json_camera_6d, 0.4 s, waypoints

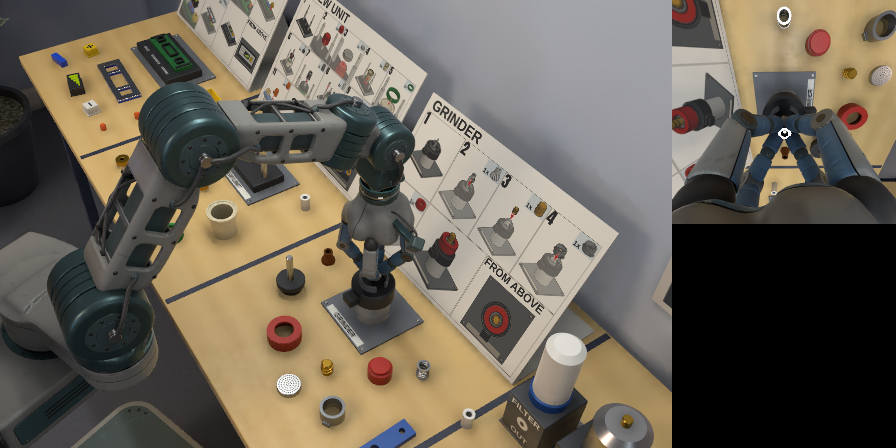R 64 66 1231, 0 70 71, -97 -17 17, 11, tips 0 -14 157, 15 0 157, 0 16 157, -15 0 157. Base. Camera 1845, 0 -71 -71
{"arm": {"position": [0.064, 0.066, 1.231], "rotation": [-0.236, 0.690, -0.684, -0.972, -0.169, 0.165], "gripper": 0.011, "thumb": [0.000, -0.014, 0.157], "index": [0.015, 0.000, 0.157], "middle": [0.000, 0.016, 0.157], "ring": [-0.015, 0.000, 0.157]}, "base": [0.000, 0.000, 0.000]}

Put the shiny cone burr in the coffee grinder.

{"arm": {"position": [0.064, 0.073, 1.239], "rotation": [-0.237, 0.690, -0.684, -0.972, -0.169, 0.166], "gripper": 0.000, "thumb": [0.000, -0.006, 0.152], "index": [0.002, 0.000, 0.150], "middle": [0.000, 0.003, 0.150], "ring": [-0.002, 0.000, 0.150]}, "base": [0.000, 0.000, 0.000]}
